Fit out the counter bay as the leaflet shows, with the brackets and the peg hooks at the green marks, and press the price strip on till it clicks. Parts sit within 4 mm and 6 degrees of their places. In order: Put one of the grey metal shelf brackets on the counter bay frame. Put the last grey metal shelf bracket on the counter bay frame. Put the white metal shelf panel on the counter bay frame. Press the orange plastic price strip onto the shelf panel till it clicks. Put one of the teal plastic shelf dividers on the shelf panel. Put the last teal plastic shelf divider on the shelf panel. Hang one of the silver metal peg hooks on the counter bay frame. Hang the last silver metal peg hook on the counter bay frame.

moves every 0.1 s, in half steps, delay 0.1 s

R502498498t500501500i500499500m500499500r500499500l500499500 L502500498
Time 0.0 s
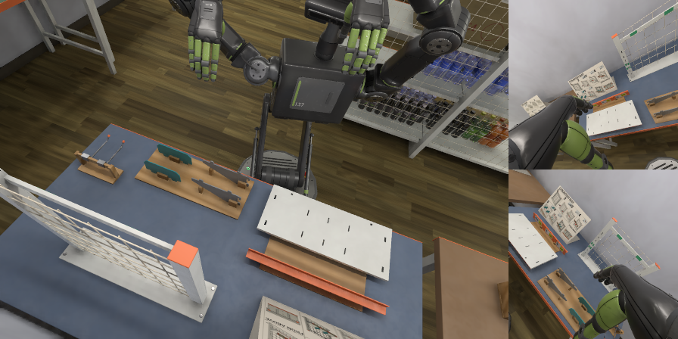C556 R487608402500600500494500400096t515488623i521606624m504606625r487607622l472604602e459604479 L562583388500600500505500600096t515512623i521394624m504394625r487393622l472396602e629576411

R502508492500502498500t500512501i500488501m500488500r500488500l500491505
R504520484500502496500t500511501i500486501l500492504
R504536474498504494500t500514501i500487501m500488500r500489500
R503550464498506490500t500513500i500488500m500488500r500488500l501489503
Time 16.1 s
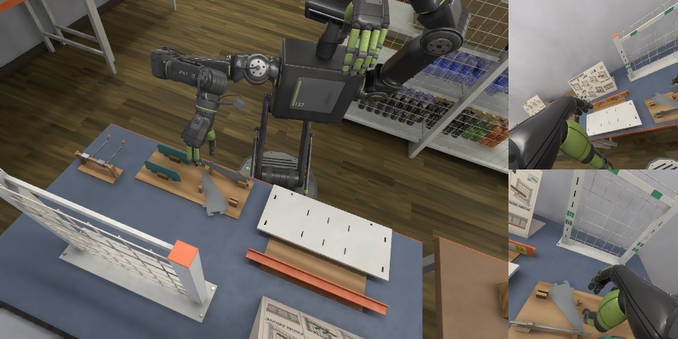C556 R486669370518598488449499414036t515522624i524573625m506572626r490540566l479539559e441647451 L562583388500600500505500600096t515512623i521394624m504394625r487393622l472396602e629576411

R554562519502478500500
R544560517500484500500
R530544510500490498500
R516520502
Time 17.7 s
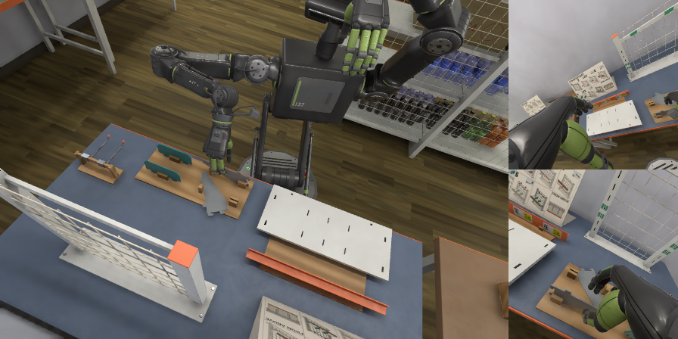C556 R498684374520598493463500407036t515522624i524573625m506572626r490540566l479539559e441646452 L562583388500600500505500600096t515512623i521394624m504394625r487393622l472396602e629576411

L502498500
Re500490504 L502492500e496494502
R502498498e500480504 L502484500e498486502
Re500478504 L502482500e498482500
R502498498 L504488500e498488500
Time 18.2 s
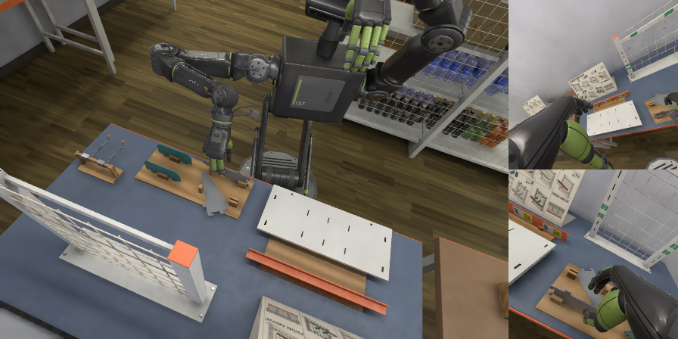C556 R498683374520598493463500407036t515522624i524573625m506572626r490540566l479539559e441644453 L562581388500600500505500600096t515512623i521394624m504394625r487393622l472396602e629573411

Le498496500
hold
L502498500
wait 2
L502500500
R502496500e500506500 L502506500e498506500
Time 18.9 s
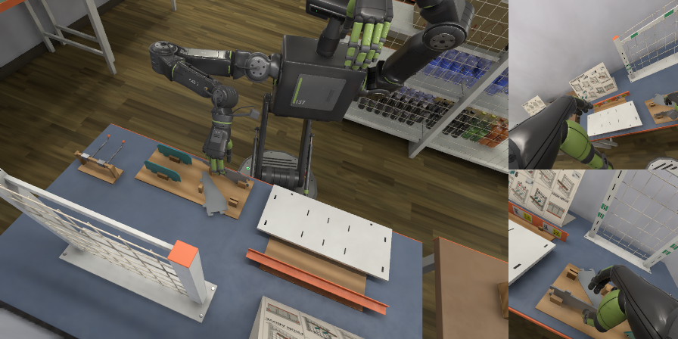C556 R498683374520598493463500407036t515522624i524573625m506572626r490540566l479539559e441643453 L562580388500600500505500600096t515512623i521394624m504394625r487393622l472396602e629573411

Re500516498 L502514500e498516500
Re500526496 L504522498e498524500
Re500534494 L504528500e498530500
Re500544488 L502532500e498534500
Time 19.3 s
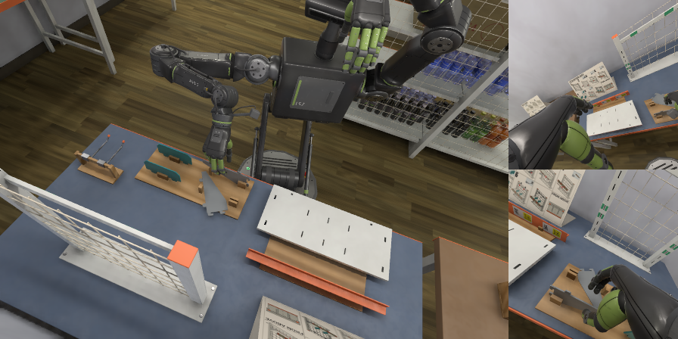C556 R498683374520598493463500407036t515522624i524573625m506572626r490540566l479539559e441649452 L562584388500600500505500600096t515512623i521394624m504394625r487393622l472396602e629578411

Re500550484 L502534500e496536502
Re500554480 L502536498e496538502
Re502554476 L502536500e498538502
Re502552474 L502534500e498536500
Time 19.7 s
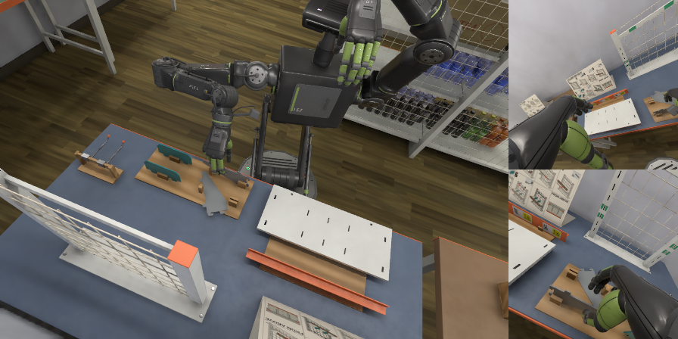C556 R498683374520598493463500407036t515522624i524573625m506572626r490540566l479539559e442660447 L562592388500600500505500600096t515512623i521394624m504394625r487393622l472396602e629586411

Re502546476 L504532500e498534500
R502500498e502536478 L504526498e498528500
Re502526484 L502518498e498520502
L502512500e498512502
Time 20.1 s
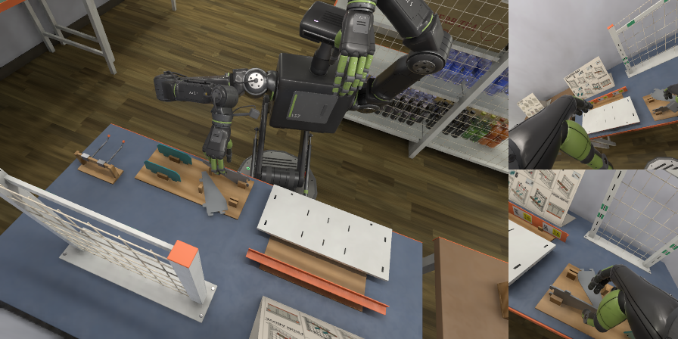C556 R498683374520598493463500407036t515522624i524573625m506572626r490540566l479539559e442669442 L562599388500600500505500600096t515512623i521394624m504394625r487393622l472396602e629592411

hold
hold
R504500500m500498499
R504504500t500504500i500496500m500494499
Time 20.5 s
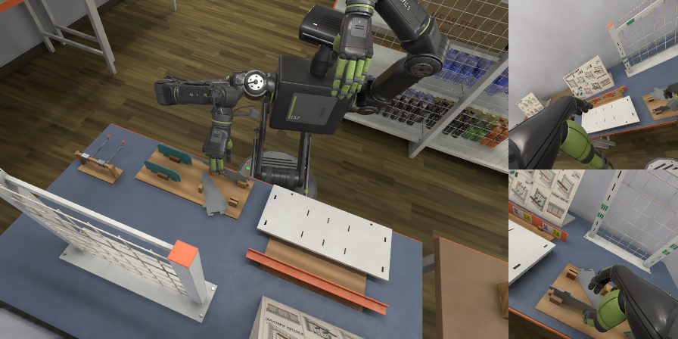C556 R498683374520598493463500407036t515522624i524573625m506572626r490540566l479539559e442670442 L562600388500600500505500600096t515512623i521394624m504394625r487393622l472396602e629593411

R504508500m500495500
R504514502t500504500i500496500m500496500
R504518502t500503500i500496500m500497500
R506522500500498500500t500503500i500496500
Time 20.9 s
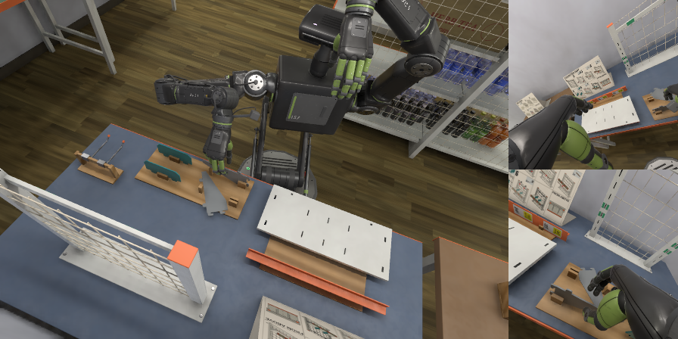C556 R498686374520598493463501407027t515526624i524568625m506567625r490540566l479539559e442669444 L562600388500600500505500600096t515512623i521394624m504394625r487393622l472396602e629593411

R508524498t500499500i500501500m501500500
R506522500t500506499i500497499m500497499
R506520500t500502500i500499500m500499500
R506516498t500506499i500496499m500497499
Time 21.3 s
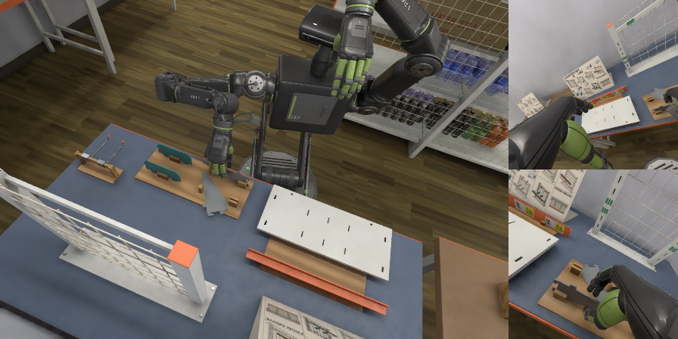C556 R499691374520598493464500407021t515529624i524566625m506564625r490540566l479539559e442668447 L562600388500600500505500600096t515512623i521394624m504394625r487393622l472396602e629593411

R504512498t501512497i499493499m500494498r500500497l500500497
Rt500501500i500499500m500499500r500501500l501500500
Rt500495501i500502501m500503501l500500501
Rt499492502m500505502r500500502
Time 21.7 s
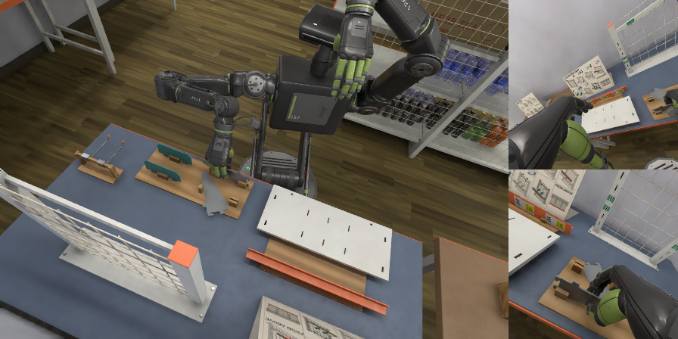C556 R499694374520598493464501407011t516535623i523561624m506561624r490540565l479539558e442668448 L562600388500600500505500600096t515512623i521394624m504394625r487393622l472396602e629593411

hold
Rt500503500i500496500m500496500
Rt500505500m500495500
Ri500495500m500495500
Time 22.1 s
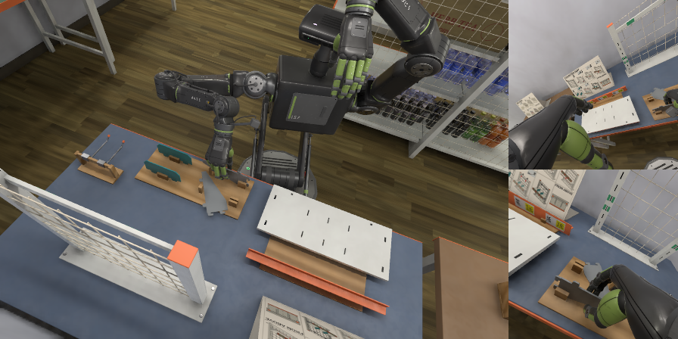C556 R499694374520598493464500407016t515531624i523562625m506562625r490540566l478539559e442668448 L562600388500600500505500600096t515512623i521394624m504394625r487393622l472396602e629593411

Rt500503500i500496500m500495500
Rt500503500i500496500m500495500
Ri500495500m500495500
Rt500503500i500495500m500495500
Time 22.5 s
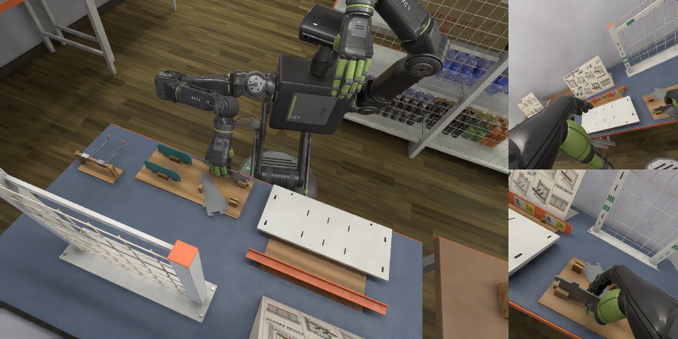C556 R499693374520598493464500407006t515536624i523557625m506556625r490540566l478539559e442668448 L562600388500600500505500600096t515512623i521394624m504394625r487393622l472396602e629593411

Rt500503500i500495500m500495500
Rt500503501i500496500
Rt500499500i500499499m500499499
Rt501508497i499496498m499496497r500500499l500500499
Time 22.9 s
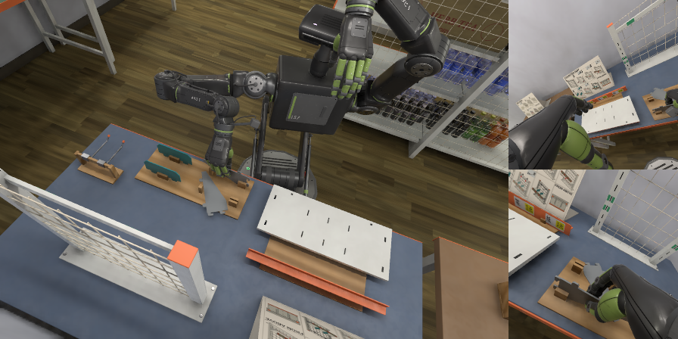C556 R499693374520598493464500407001t515537625i524553626m507553626r490540566l478539559e442668447 L562600388500600500505500600096t515512623i521394624m504394625r487393622l472396602e629593411

R504500500t501516493i498492496m499492495r500500497l501500497
Rt502521492i497489496m499490495
Rt502519492r500500497l501501497
Rr500500497l500500498
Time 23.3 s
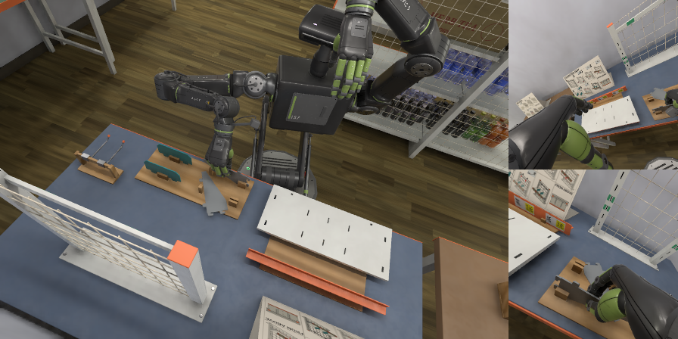C556 R499694374520598493464501407000t515539624i523552625m506552625r491540563l479539557e442668447 L562600388500600500505500600096t515512623i521394624m504394625r487393622l472396602e629593411

Rl500500498
R502498500r500500497l500500498
hold
R502494500r500500497l500501498
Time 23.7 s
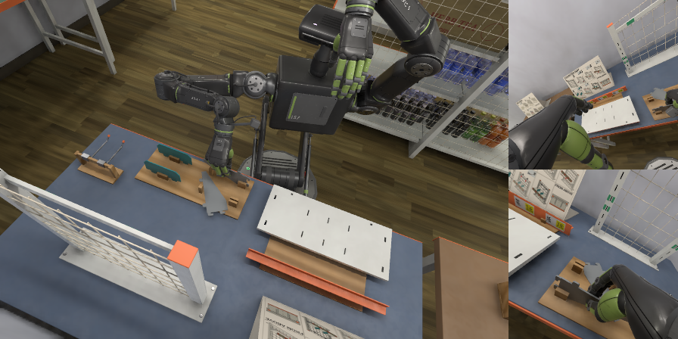C556 R499694374520598493464500407000t515539624i523552626m506552625r491540560l479540554e442668447 L562600388500600500505500600096t515512623i521394624m504394625r487393622l472396602e629593411

R504490500
R504486500
R504482500r499501499l500501498
R502482500
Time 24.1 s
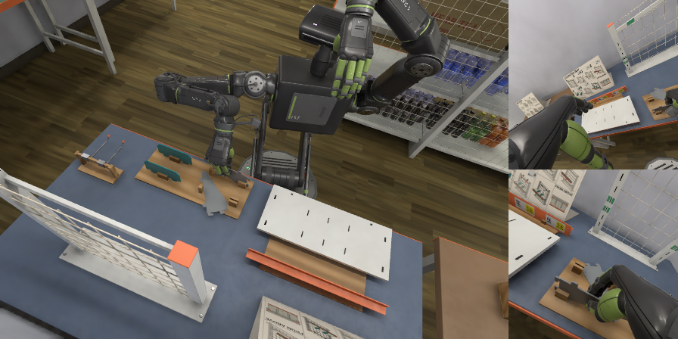C556 R500692374520598493464501407000t515539624i523552626m506552625r491540558l479541552e442669446 L562600388500600500505500600096t515512623i521394624m504394625r487393622l472396602e629593411

R502484500
Ri498489495r500501499
hold
L502498502
Rr500502499
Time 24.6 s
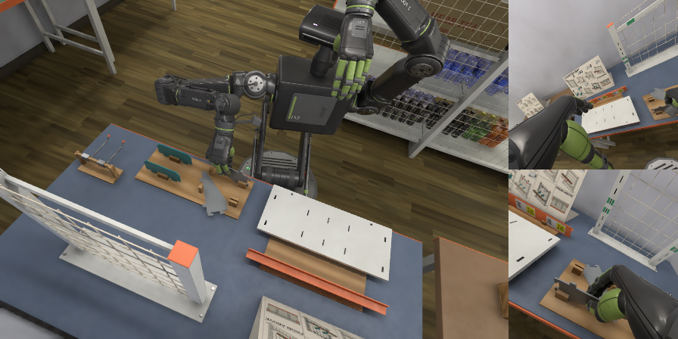C556 R500691374520598494464501407000t516539624i524552625m506552625r490542556l478542551e442670444 L562600387500600500505500600096t515512623i521394624m504394625r487393622l472396602e629593411

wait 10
R500492498
R498494496
hold
hold
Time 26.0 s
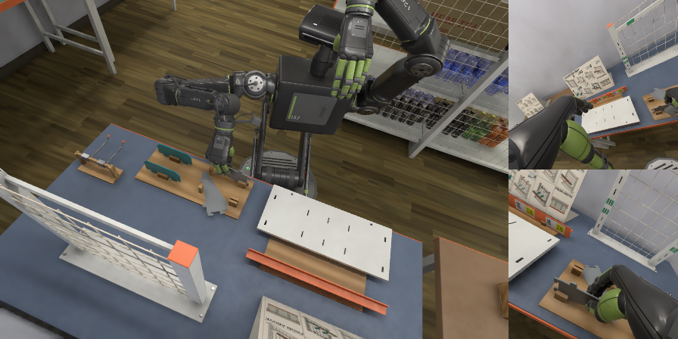C556 R499690374520598493464501407000t516539624i524552625m506552625r490543556l478542551e442670444 L562600388500600500506500600096t515512623i521394624m504394625r487393622l472396602e629593411

hold
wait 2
R502492500
R502490500
R502488500
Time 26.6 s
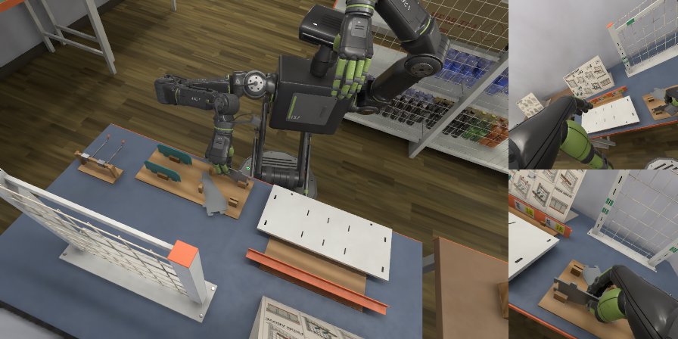C556 R499690374520598493464501407000t516539624i524552625m506552625r490543556l478542551e442670444 L562600388500600500505500600096t515512623i521394624m504394625r487393622l472396602e629593411

R502484500
R502480500
R502480500
R502480500
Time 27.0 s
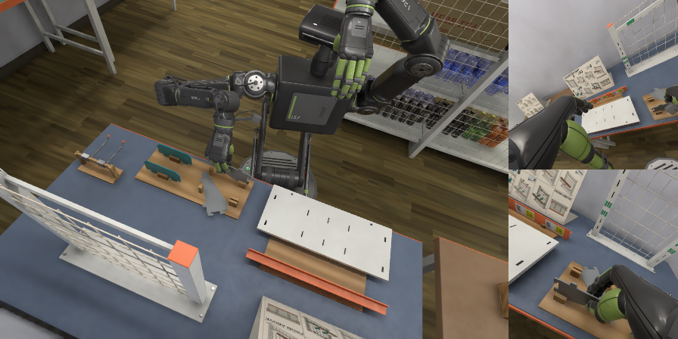C556 R499687374520598493464500407000t516539624i524552625m506552625r490543556l478542551e442671442 L562600388500600500505500600096t515512623i521394624m504394625r487393622l472396602e629593411

R502478500
R502480502
R504482502
R504482500
